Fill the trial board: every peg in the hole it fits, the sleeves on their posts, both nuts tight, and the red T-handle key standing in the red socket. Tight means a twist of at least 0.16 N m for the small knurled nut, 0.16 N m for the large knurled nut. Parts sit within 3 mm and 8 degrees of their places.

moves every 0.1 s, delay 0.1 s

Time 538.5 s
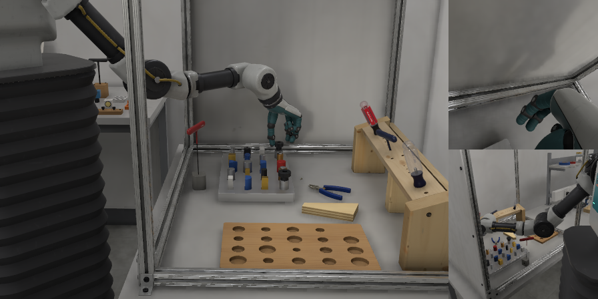C519 R540614614500600500579500561051t517513625i524579625m506579625r490540566l479539560e450558566

R505497506
R507498506t496506499
R509498505t496501499
R511498502t497497500
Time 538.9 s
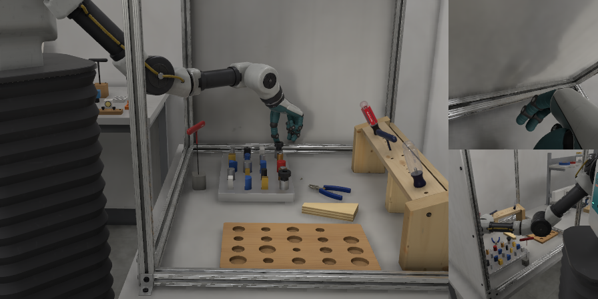C519 R543614617500600500579500561040t516525624i524579625m506579625r490540566l479539560e453555569

R511497498t499493501
R510497494t500491501
R506498490
R501498487t500494500
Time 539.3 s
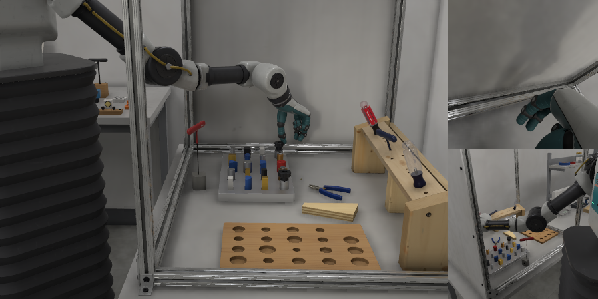C519 R548614616500600500579500561046t515518624i524579625m506579625r490540566l479539560e457551569

R496499487t500495500
R491499488t500493500
R487500491t500492500
R487500496t501490501
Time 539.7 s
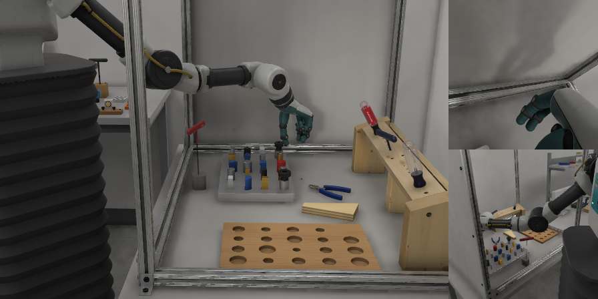C519 R548614611501600500579499561045t513519624i524579625m506579625r490540566l479539560e455555564

R489500500t503491501
R491499502t504493501
R493498503t505497500
R494498503t505500500
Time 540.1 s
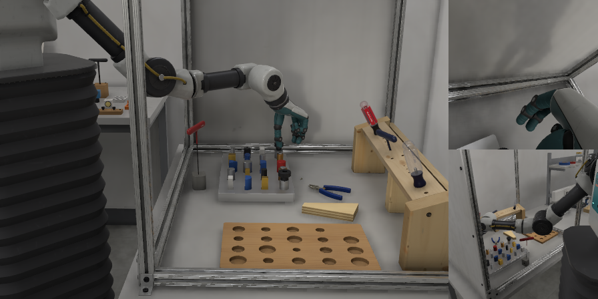C519 R544614610500600500579500561056t513508625i524579625m506579625r490540566l479539560e452558563

R494498504t504503500
R494498504t503505500
R495498504t503507500
R497498504t502508500
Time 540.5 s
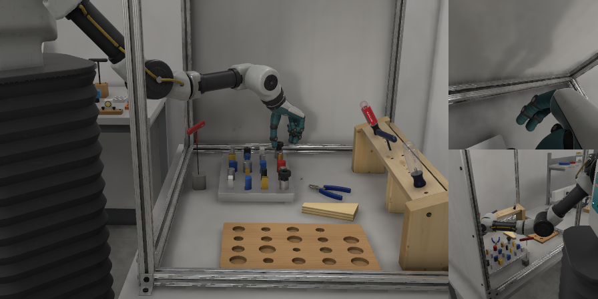C519 R542614611500600500579500561057t516508624i524579625m506579625r490540566l479539560e451559563

R497498505t502509500
R498497506t502510500
R498497506t501510500
R499497506t501511499
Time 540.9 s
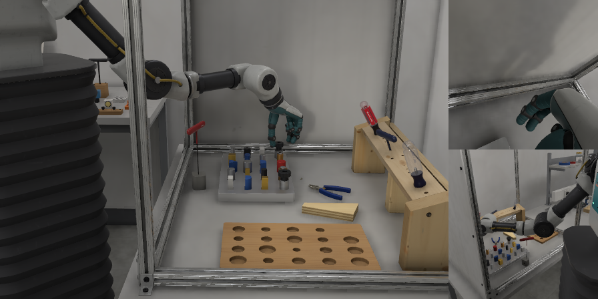C519 R541614613500600500579500561055t517509625i524579625m506579625r490540566l479539560e450559565

R501497506t500511499
R502497506t499511499
R504497506
R507497507t497508499
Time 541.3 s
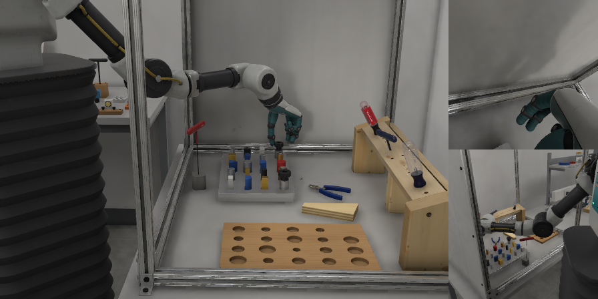C519 R541614616500600500579500561048t518517624i524579625m506579625r490540566l479539560e451557567

R510498506t496504500
R512498502t496501500
R511498497t498496501
R509497493t500494500
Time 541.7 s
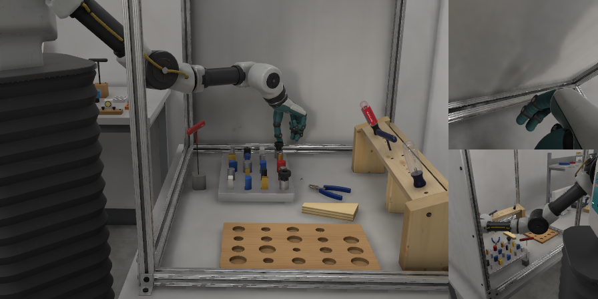C519 R546614617500600500579500561043t515521624i524579625m506579625r490540566l479539560e456552570

R505497490t500494500
R501498488t500494500
R496499487t499494500
R491500488t499492501
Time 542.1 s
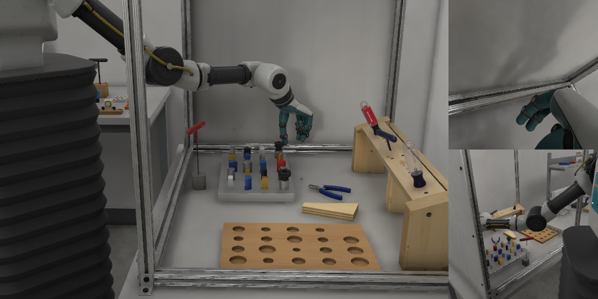C519 R549614613500600500579499561045t516520624i524579625m506579625r490540566l479539560e457553567

R488500490t500491501
R487500495t501490501
R489499499t503491500
R492498502t504495500
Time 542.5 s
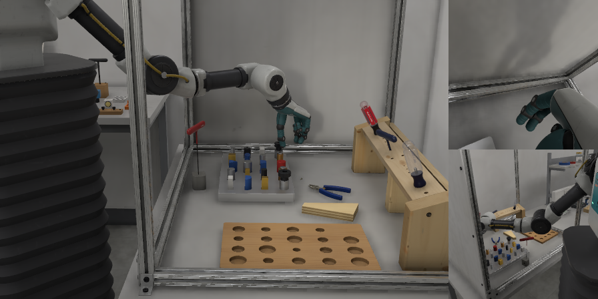C519 R545614610500600500579500561053t512512624i524579625m506579625r490540566l479539560e453557563

R494498503t505498500
R494499503t504501500
R494498503t504504500
R495498503t503505500
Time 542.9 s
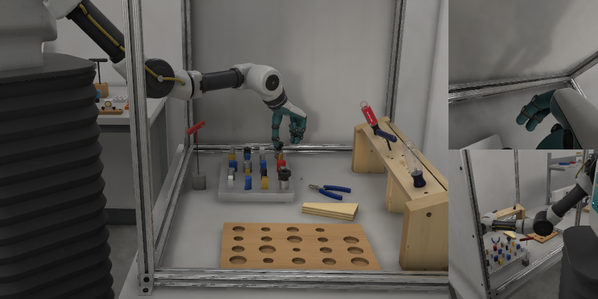C519 R543614611500600500579500561057t515507624i524579625m506579625r490540566l479539560e451559563

R496498504t503506500
R496498505t502508500
R497497506t502509500
R498497506t501510500
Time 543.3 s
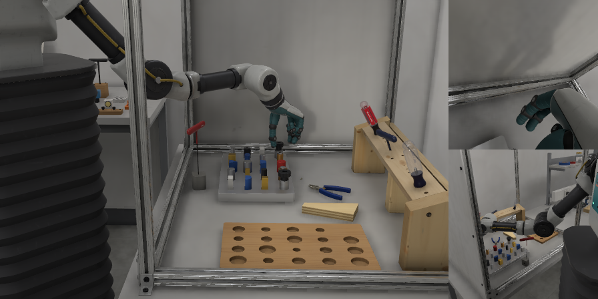C519 R541614612500600500579500561056t516508624i524579625m506579625r490540566l479539560e451559564

R499497506t502510500
R500497506t501511500
R500497507t501512500
R501497507t499512500
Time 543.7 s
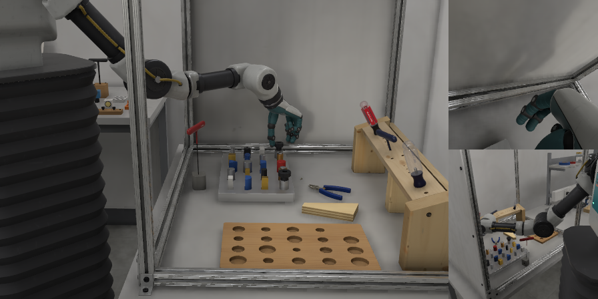C519 R541614614500600500579500561054t518511625i524579625m506579625r490540566l479539560e451558566

R504497506
R507498506t497506499
R509499505t497501499
R511498502t496499500
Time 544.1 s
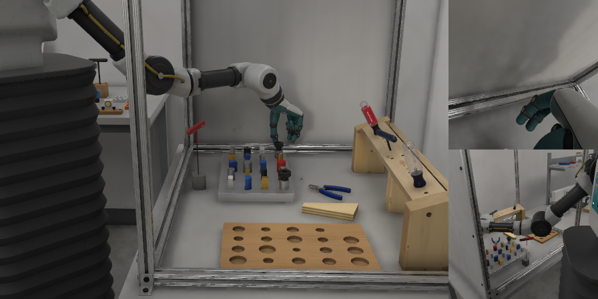C519 R543614617500600500579500561043t517522624i524579625m506579625r490540566l479539560e453555569

R511498498t497495500
R509497494t499494500
R506498490t500494500
R502498487t500494500
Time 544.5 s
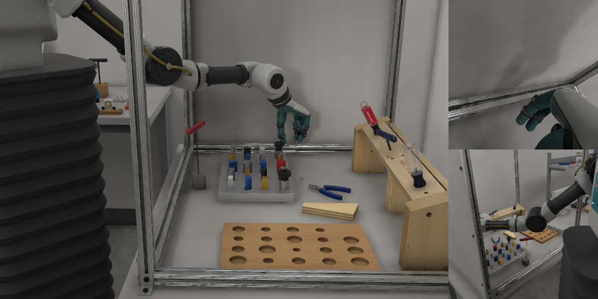C519 R548614616500600500579500561046t515518624i524579625m506579625r490540566l479539560e457551569

R496499486t500494500
R490499488
R487500491t500492501
R487500495t501490501
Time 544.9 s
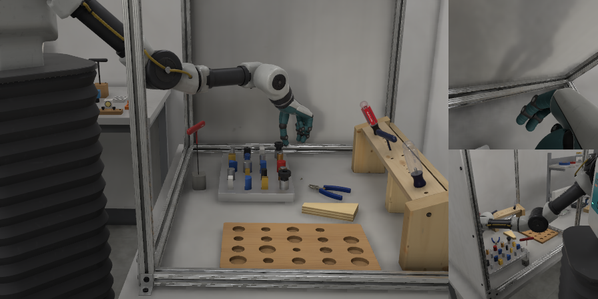C519 R548614611501600500579499561045t513520623i524579625m506579625r490540566l479539560e455555564

R489500499t503490501
R491499502t504492500
R493498503t504497500
R494499503t504500500
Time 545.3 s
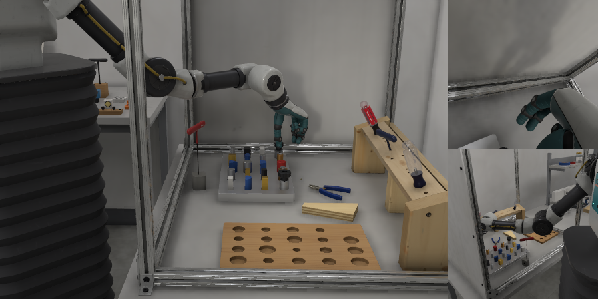C519 R544614610500600500579500561056t513508624i524579625m506579625r490540566l479539560e452558563

R494498504t504503500
R495498504t503505500
R496498504t503506500
Rt502508500
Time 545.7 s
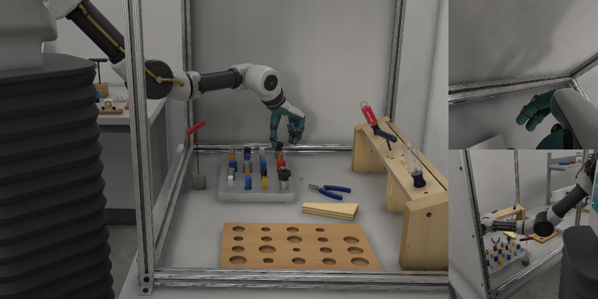C519 R542615611500600500579500561057t516507624i524579625m506579625r490540566l479539560e451559563

Rt502509500
Rt502510500
Rt502511500
R499497501t501512500
R499497503t501512500
R498497505t501513500
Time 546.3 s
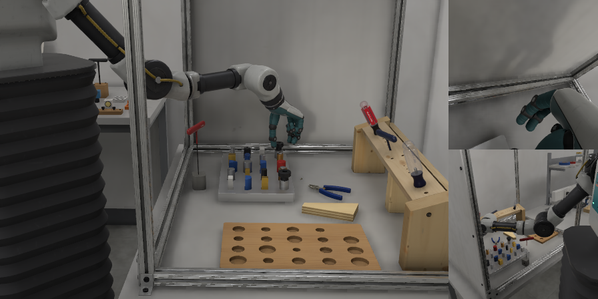C519 R541615611500600500579500561054t515510625i524579625m506579625r490540566l479539560e451559564

R499497507
R499497507t502514499
R501497507t502514499
R502497507t501514499
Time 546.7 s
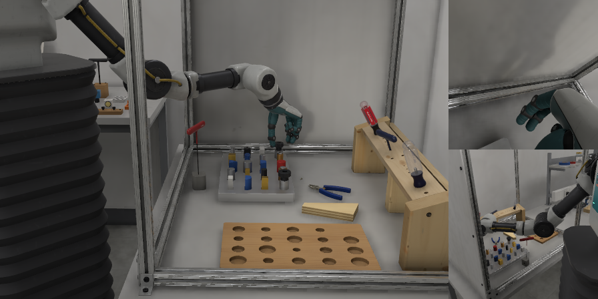C519 R540615613500600500579500561053t516512625i524579625m506579625r490540566l479539560e450559565

R503497507
R504497506t497511498
R507498506t497503499
R509498505t496499499
